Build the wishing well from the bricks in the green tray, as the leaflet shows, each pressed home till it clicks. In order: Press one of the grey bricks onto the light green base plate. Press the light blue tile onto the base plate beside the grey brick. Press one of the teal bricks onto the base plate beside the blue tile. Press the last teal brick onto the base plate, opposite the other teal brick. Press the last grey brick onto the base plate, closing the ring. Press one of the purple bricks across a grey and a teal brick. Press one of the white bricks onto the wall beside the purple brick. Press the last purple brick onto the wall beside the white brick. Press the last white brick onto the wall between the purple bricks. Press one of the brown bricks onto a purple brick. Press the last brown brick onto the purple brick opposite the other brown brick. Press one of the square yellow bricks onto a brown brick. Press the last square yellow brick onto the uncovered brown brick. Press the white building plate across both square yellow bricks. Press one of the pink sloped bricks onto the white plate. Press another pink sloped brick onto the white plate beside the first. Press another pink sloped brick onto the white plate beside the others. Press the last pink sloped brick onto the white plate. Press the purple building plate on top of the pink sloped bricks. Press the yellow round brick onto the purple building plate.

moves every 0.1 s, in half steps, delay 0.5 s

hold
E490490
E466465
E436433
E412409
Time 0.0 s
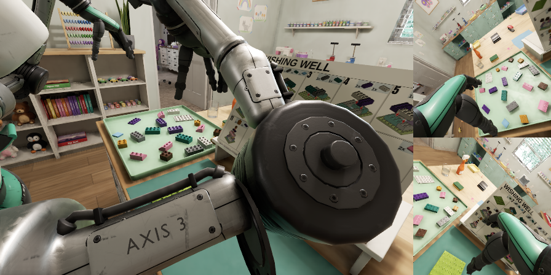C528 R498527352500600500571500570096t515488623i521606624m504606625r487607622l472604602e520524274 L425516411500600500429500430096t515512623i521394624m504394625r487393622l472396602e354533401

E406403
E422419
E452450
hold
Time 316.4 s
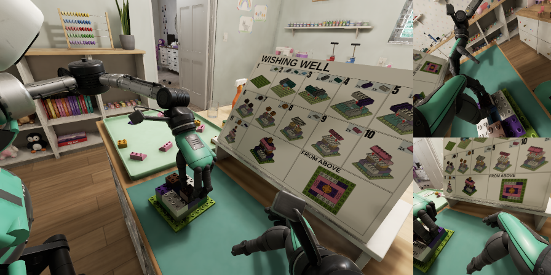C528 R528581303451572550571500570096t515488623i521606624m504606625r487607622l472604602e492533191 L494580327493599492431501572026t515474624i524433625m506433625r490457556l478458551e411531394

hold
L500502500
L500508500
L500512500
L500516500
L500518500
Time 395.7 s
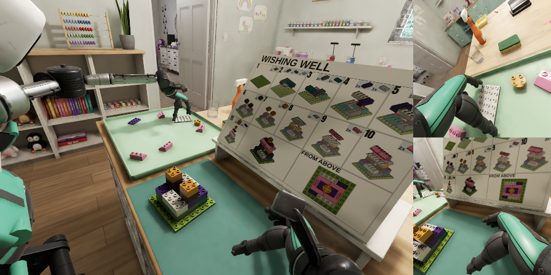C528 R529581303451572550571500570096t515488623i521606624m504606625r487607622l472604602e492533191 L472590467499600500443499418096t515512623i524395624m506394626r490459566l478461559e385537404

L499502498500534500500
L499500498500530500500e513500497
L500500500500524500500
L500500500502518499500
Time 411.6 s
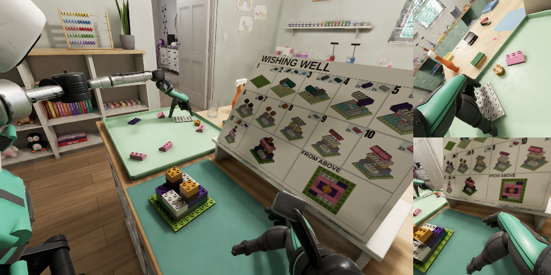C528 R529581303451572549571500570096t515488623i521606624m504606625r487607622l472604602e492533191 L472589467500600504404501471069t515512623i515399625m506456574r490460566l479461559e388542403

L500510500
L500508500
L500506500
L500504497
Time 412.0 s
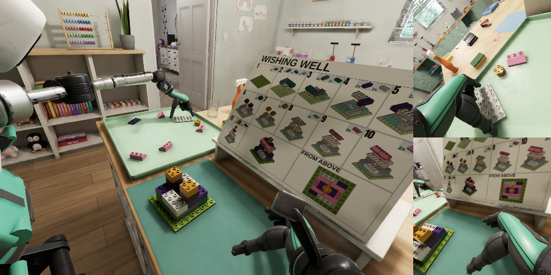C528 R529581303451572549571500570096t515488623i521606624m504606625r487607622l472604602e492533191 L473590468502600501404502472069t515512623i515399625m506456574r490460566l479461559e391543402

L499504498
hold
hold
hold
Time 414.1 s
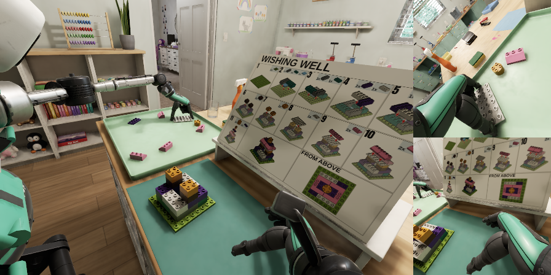C528 R529581303451572550571500570096t515488623i521606624m504606625r487607622l472604602e492533191 L474593468501600501404501472066t515511623i515402626m506456574r490460566l479461559e393544402

hold
Lm500500497r500500497l500500498
Lm500500497r500499497l500500498
hold
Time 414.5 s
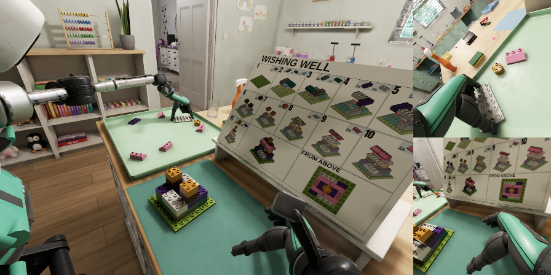C528 R529581303451572550571500570096t515488623i521606624m504606625r487607622l472604602e492533191 L474593468501600501404501472065t515509624i515402626m506456571r490460563l479461557e393544402

Lm500500497
L498506501m500499498r500499499l500499499
hold
hold
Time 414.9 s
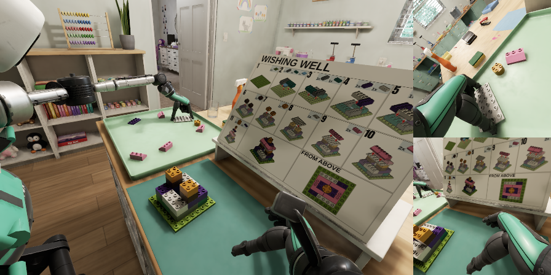C528 R529581303451572550571500570096t515488623i521606624m504606625r487607622l472604602e492533191 L474593468501600501404501472065t515509624i515403626m506456568r490460560l479461554e393544402

L500502500
hold
L497502500
L497498500
L498494501
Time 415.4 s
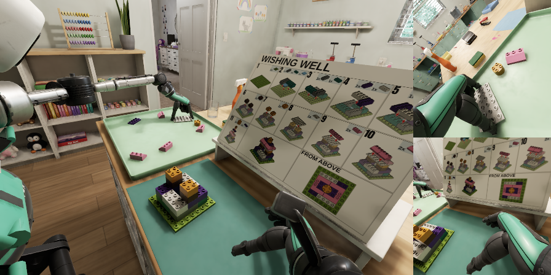C528 R529581303451572550571500570096t515488623i521606624m504606625r487607622l472604602e492533191 L474593468501600501404501472065t515509624i515403626m506455565r490458558l479459553e393544402

L500490500
L500486500
L499488498t500491501r500499499l500499499
hold
L500496500
hold
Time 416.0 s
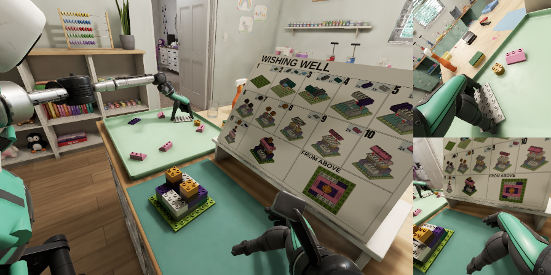C528 R529581303451572549571500570096t515488623i521606624m504606625r487607622l472604602e492533191 L474592468501600501404501472063t515508624i515404627m506455565r490458558l479459553e393543402

hold
hold
hold
Lt500502499i500491498m500501510r500502509l501502508
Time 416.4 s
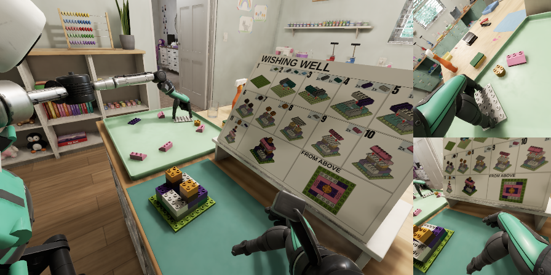C528 R529581303451572549571500570096t515488623i521606624m504606625r487607622l472604602e492533191 L473590468501600501404501472051t515499626i515410628m506455565r490458557l478459552e392543402

Lt500501499i500492498
Li500493498
Lt500498499i500496498
Lt500497499i500496498
Lt500496500i500496498
Lt500495500i500491498
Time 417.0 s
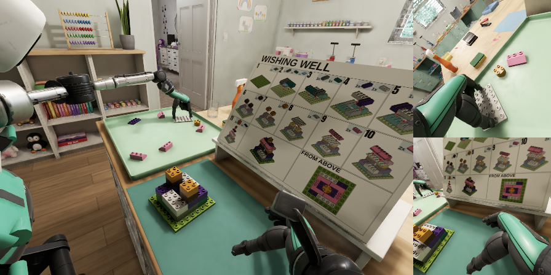C528 R529581303451572549571500570096t515488623i521606624m504606625r487607622l472604602e492533191 L473590468501600501404501472051t515499625i515408627m506456570r490459562l479460556e392542402

Lt500494500
Lt500495500
Lt500495500
Lt500495500
hold
Lt500497500
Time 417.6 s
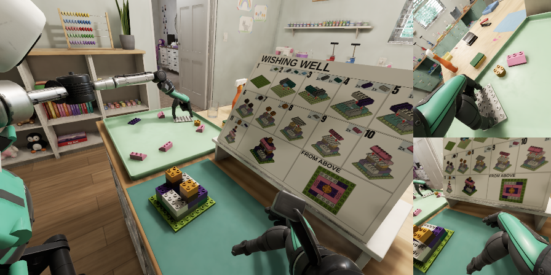C528 R529581303451572549571500570096t515488623i521606624m504606625r487607622l472604602e492533191 L474590468501600501404501472049t515494624i515403626m506456575r490460566l479461560e392542402

Lt500497500
hold
Lt500498500
Lt500498500
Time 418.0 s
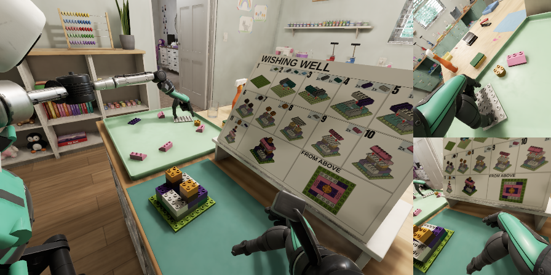C528 R529581303451572549571500570096t515488623i521606624m504606625r487607622l472604602e492533191 L473590468501600501404501472046t515489624i515399625m506456575r490460566l479461560e392542402

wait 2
Lt500499500
Lt500499500
hold
Lt500501500i500502500
Lt500497500i500506502m500500497r500500498l500500498
Lt500503500i500499499m500500499r500500499l500501500
Lt500499500i500500499m500500501r500500501
Lt500499500i500500499m500500502r500500501l500500501
Lt500499500i500505500m500500501
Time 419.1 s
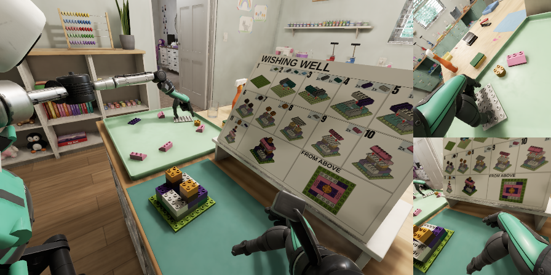C528 R529581303451572549571500570096t515488623i521606624m504606625r487607622l472604602e492533191 L474590468501600501404501472040t515483624i515399625m506456575r490460566l479461560e392542402

Lt500499500i500505500
Lt500499500i500504500
Li500504500
L496494498i500504500
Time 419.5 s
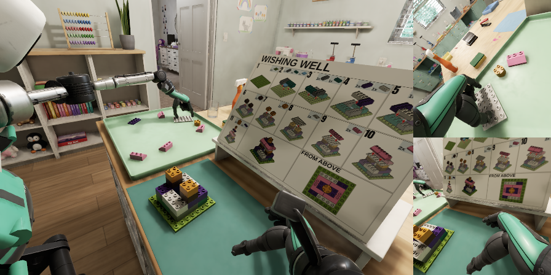C528 R529581303451572549571500570096t515488623i521606624m504606625r487607622l472604602e492533191 L473590468501600501404501472039t515483624i515402625m506456574r490460566l479461559e392542402

L500500500t500499500i500504500
Lt500499500i499504500
Lt500498500i499505500
hold
Lt500498500i500504500
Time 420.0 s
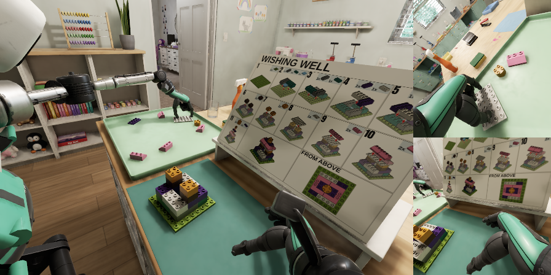C528 R529581303451572549571500570096t515488623i521606624m504606625r487607622l472604602e492533191 L473590468501600501404501472033t515481624i515409626m506456575r490460566l479461560e392542402

Lt500498500i501504500
Lt500501501i501500501m500500503
Lt500511502i503493501m499500518
Lt501520501i505483500m499481540
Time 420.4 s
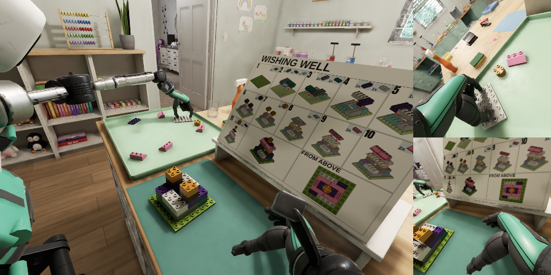C528 R529581303451572549571500570096t515488623i521606624m504606625r487607622l472604602e492533191 L474590468501600501404501472030t515480624i515414626m506456575r490460566l479461560e393543402

Lt501528498i505482499m500450545
Lt500522497i506484497m501440531
Lt500514497i504491498m501455511
Lt500507499
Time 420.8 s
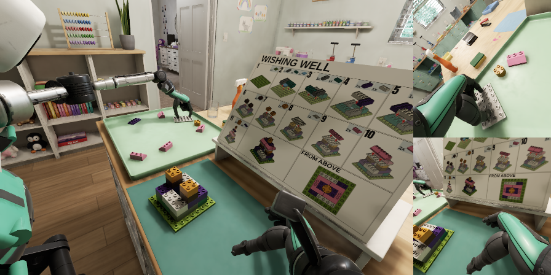C528 R529581303451572549571500570096t515488623i521606624m504606625r487607622l472604602e492533191 L474590468501600501404501472027t515479625i515418626m506456575r490460566l479461560e393543402

Lm500494500
Lm500498500
hold
L499498498
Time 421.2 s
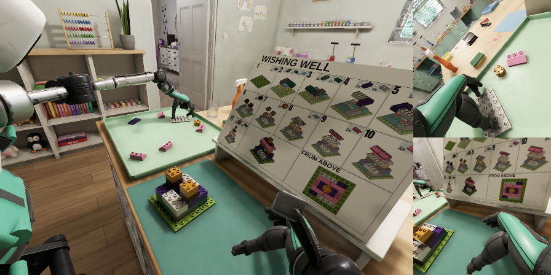C528 R529581303451572549571500570096t515488623i521606624m504606625r487607622l472604602e492533191 L474590468501600501404501472091t515508624i522397625m506406626r490460566l479461560e393543402

L497494500
L494492499
L483494495503498500500
L474498493504498499500
L477506493504498499500
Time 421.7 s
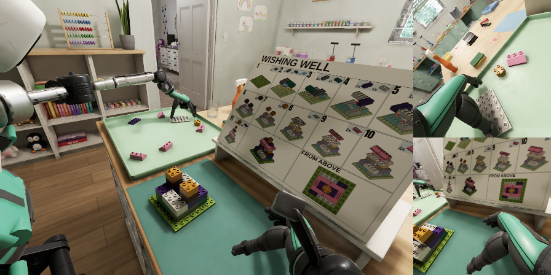C528 R529581303451572549571500570096t515488623i521606624m504606625r487607622l472604602e492533191 L474590468501600501404501472096t515512623i523394624m506394626r490460566l479461560e392543402

L488514494
L496516495
L497510500
L498504501
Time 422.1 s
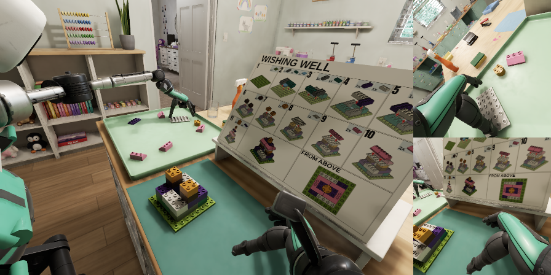C528 R529581303451572550571500570096t515488623i521606624m504606625r487607622l472604602e492533191 L470589467501600503404502471096t515512623i523394624m506394626r490460566l479461560e386543403

hold
hold
hold
L500500500
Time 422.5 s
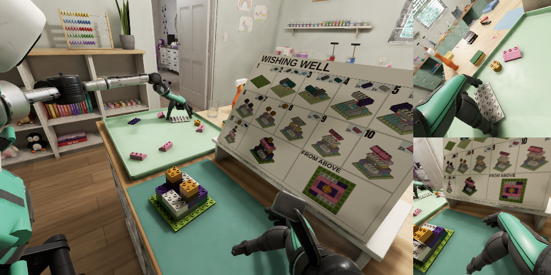C528 R529582303451572549571500570096t515488623i521606624m504606625r487607622l472604602e492533191 L469592467501600504404502471096t515512623i523394624m506394626r490460566l479461560e383544404

L500502500
L500504500
L500504500
hold
L499502498
hold
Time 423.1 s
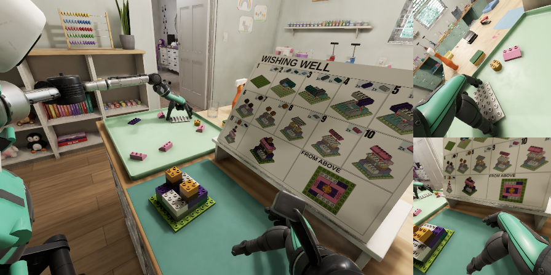C528 R529581303451572549571500570096t515488623i521606624m504606625r487607622l472604602e492533191 L469592467501600504404502471096t515512623i523394624m506394626r490460566l479461560e383544404

L500502500
L500502500m501500500
hold
Lt500494502i500502501m501502500
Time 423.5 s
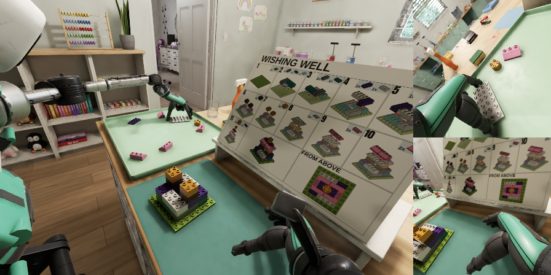C528 R529581303451572549571500570096t515488623i521606624m504606625r487607622l472604602e492533191 L469593467501600504404502471096t515512623i523394624m506394626r490460566l479461560e383544404

Lt500490501i500505501m500505500
hold
L500504500i500504500m500505500
Lt500499501i501497499m500505500
L500504500m500505500
Lm500506500
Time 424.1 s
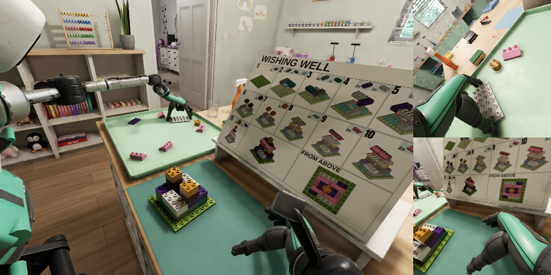C528 R529581303451572550571500570096t515488623i521606624m504606625r487607622l472604602e492533191 L469593467501600504404502471096t515511623i523395625m506394625r490460566l479461560e383544404

Lt500497500m500501500
Lt501493502i500499500m500502501r500500498l500500499
Lr500500497l500500497
Li500501500
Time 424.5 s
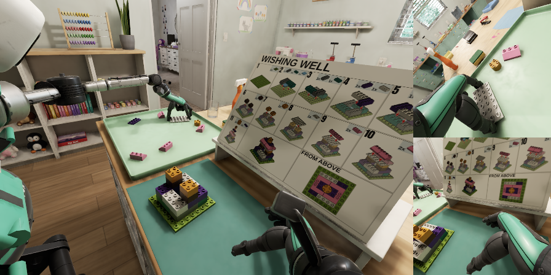C528 R529581303451572550571500570096t515488623i521606624m504606625r487607622l472604602e492533191 L469593467501600504404502471093t515508624i523399626m506399625r490460566l479461560e383544404

Lt500494501i500501500m500504500r500500497
Lr500500497l500499498
hold
hold
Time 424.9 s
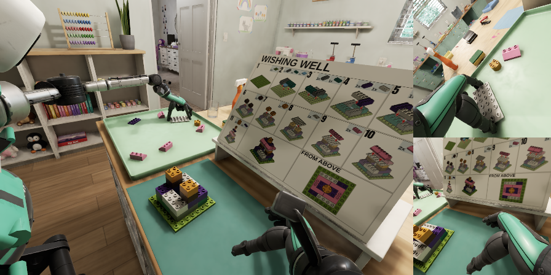C528 R529581303451572550571500570096t515488623i521606624m504606625r487607622l472604602e492533191 L469593467501600504404502471093t515507625i524398626m506400625r490460564l479461559e383544404

Lr500499499l500500499
L499504498500498500500
L496502495500494500500
L493502491500492500500
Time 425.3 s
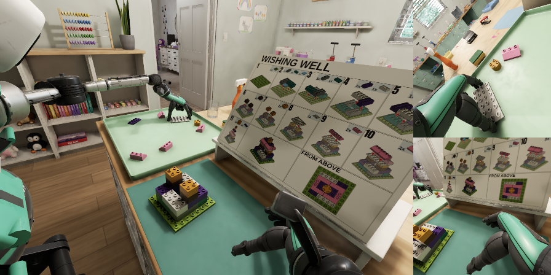C528 R529581303451572550571500570096t515488623i521606624m504606625r487607622l472604602e492533191 L469593467501600504404502471093t515507624i524399625m506400625r490460561l479460555e383544404

L489504486500490500500
L484502477500490500500t503495501m500505501
L479502470500492500500
L476502466499492498500
L474504460499490498500
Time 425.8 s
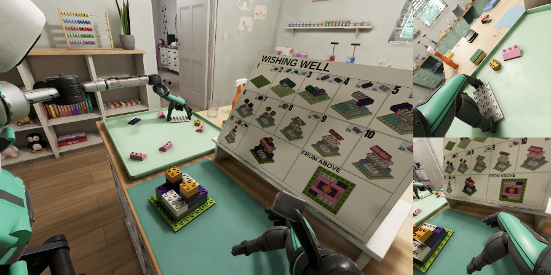C528 R529581303451572549571500570096t515488623i521606624m504606625r487607622l472604602e492533191 L468593466500600504405502467092t513506624i524398625m506399625r490459560l478460555e381544404

L470504455500490500500
L469504453498492501500
L469504453497492500500
L470504455499492498500
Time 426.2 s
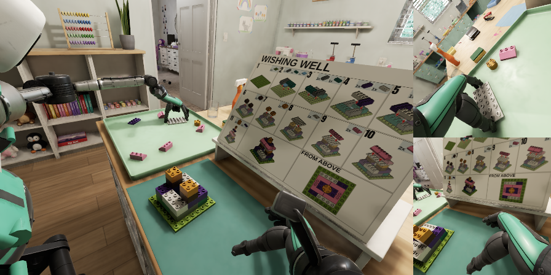C528 R529581303451572550571500570096t515488623i521606624m504606625r487607622l472604602e492533191 L465593461500600505407502462092t515506624i524398625m506399625r490459560l478460555e374544404

L470504455500490500500
L470504455498490501500
L470504455498492501500
L470504455500492500500t500495501i500502501
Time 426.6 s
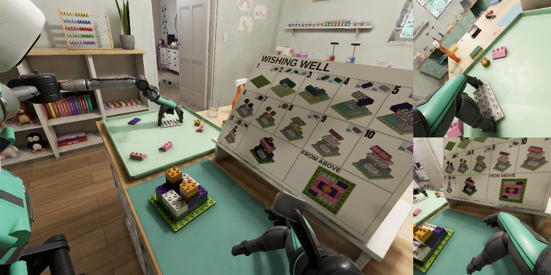C528 R529581303451572550571500570096t515488623i521606624m504606625r487607622l472604602e492533191 L459593452500600505410502456092t515506624i524398625m506400625r490459560l478460555e362543403

L469502453500490500500
L469504453497490500500
L470504455497492500500
L470504455498494501500
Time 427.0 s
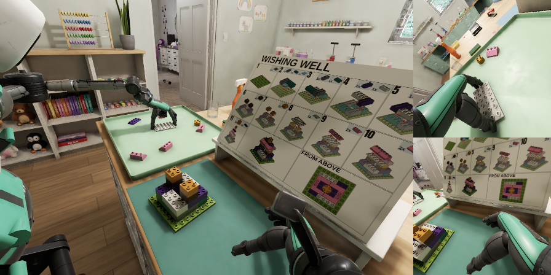C528 R529581303451572550571500570096t515488623i521606624m504606625r487607622l472604602e492533191 L452593441500600504414502450092t515506624i524398625m506400625r490459560l478460555e351542400

L470502455
L470502455500498500500
L470504455500498500500
L470502455
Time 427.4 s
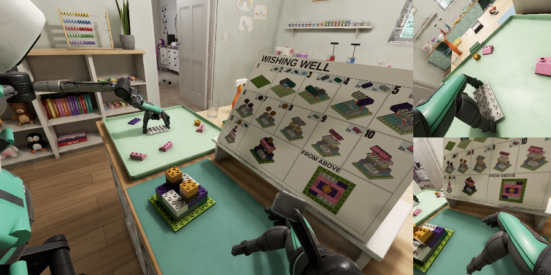C528 R529581303451572550571500570096t515488623i521606624m504606625r487607622l472604602e492533191 L446593433500600504417502445092t515506624i524399626m506400625r490459560l478460555e344542398

L471502459
L474502464
L481502469
L483502475
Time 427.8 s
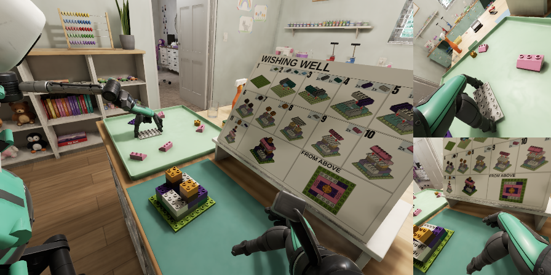C528 R529581303451572550571500570096t515488623i521606624m504606625r487607622l472604602e492533191 L439593422500600505418503442092t515506624i524399626m506400625r490459560l478460555e335540393

L488502481
L493502488
L495504494
hold
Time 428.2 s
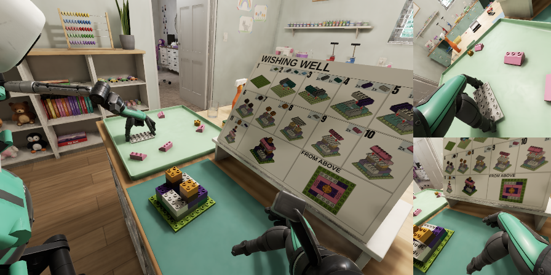C528 R529581303451572550571500570096t515488623i521606624m504606625r487607622l472604602e492533191 L434593414500600505418503442092t515506624i524399626m506400625r490459560l478460555e330539389

hold
hold
L499502498498500501500
L500500500497500505500
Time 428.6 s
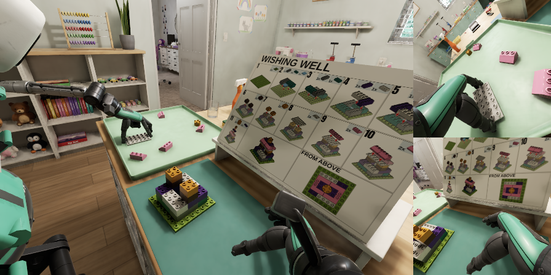C528 R529581303451572550571500570096t515488623i521606624m504606625r487607622l472604602e492533191 L433593412500600505418502442092t515506624i524399626m506400625r490459560l478460555e328538388

L501496502491500512500
L501494502486498518500
L497494500483500524500
L491498495481500525500
L483500488483500524500
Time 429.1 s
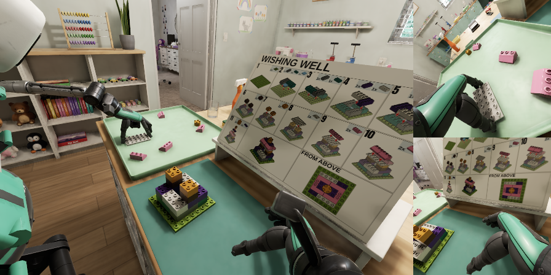C528 R529581303451572550571500570096t515488623i521606624m504606625r487607622l472604602e492533191 L432593412499600504418501442092t515506624i524399626m506399625r490459560l478460555e328538388

L475506481
L470510478
L468508479
L472506481
